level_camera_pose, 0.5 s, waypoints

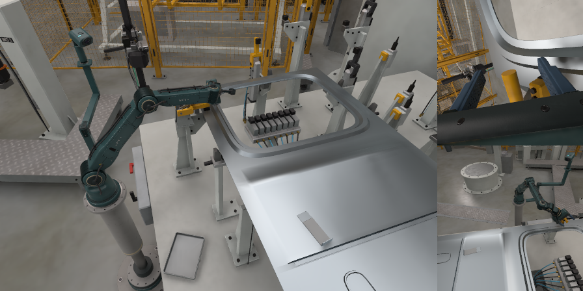R -35 712 1111, -3 63 77, 19 76 -62, 80. Camera 1237, -1 69 72, 100 1 0
R491678528497563577519576438080

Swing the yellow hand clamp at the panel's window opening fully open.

R491678528497563577520576438071
